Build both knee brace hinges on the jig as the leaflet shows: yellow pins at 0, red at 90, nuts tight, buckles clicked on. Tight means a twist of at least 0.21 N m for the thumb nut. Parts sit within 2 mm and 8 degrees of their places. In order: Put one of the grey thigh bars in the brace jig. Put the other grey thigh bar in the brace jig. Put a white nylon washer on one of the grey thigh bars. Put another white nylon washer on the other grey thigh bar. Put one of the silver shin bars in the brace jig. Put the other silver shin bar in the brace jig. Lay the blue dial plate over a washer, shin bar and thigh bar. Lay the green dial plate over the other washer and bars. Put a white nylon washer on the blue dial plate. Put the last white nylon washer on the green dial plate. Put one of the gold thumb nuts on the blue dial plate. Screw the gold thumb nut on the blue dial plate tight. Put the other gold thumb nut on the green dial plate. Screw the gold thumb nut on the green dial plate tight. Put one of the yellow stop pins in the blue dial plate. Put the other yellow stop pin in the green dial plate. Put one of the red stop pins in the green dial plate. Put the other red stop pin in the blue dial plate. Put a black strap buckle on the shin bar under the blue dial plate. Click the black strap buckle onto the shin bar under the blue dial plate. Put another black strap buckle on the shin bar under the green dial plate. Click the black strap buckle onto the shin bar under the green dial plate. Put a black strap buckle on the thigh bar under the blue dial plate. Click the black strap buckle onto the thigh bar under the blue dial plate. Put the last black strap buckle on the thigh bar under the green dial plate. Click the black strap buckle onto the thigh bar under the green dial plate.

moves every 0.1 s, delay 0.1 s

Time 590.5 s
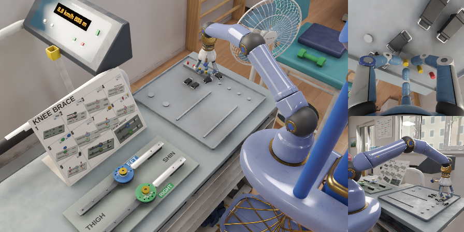C546 R542778596500600500423500564024t500480633i517510632m483510633e575689526

R500503500
hold
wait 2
R500500500t500501500i499499500m502499499
R500501500t500503498i496497498m505497497
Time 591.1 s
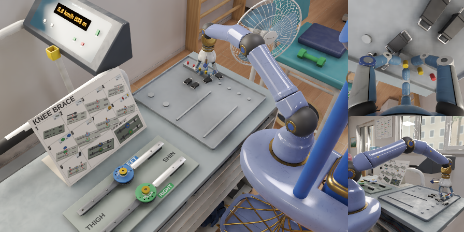C546 R542779596500600500423500564024t500480633i517510632m483510633e575690526

Rt500501500i500499500m500499500
R500501500t500502499i498499499m502499499
Rt500501501i499500501m500500501
Rt500504501i497498501m503498501
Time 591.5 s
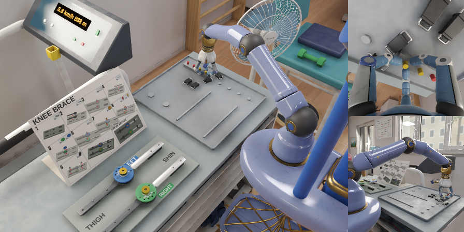C546 R542779596500600500423500564019t500482632i515509632m485509632e575690526

Rt500504501i497498501m503498501
Rt500505500i496498500m504498500
Rt500505500i496498500m504498500
Rt500504500i496498500m504498500
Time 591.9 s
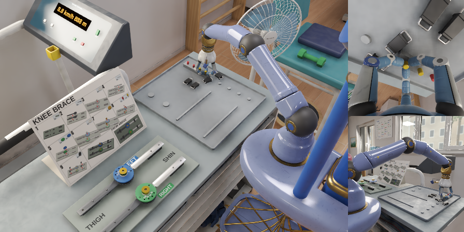C546 R542779596500600500423500564011t500487633i512507632m488507632e575690526

Rt500500499i499500500m501500500
Rt500502498i497498497m503498497
Rt500504496i494497495m506496495
Rt500505496i493496494m507496494
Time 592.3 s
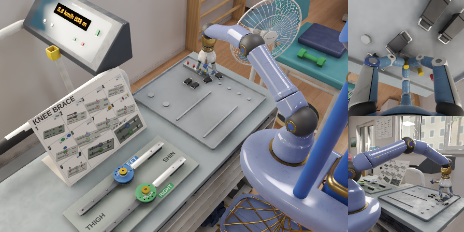C546 R542779596500600500423500564009t500488633i511506632m489506633e575690526

Rt500505497i494496496
Rm506496496
hold
Ri494497496
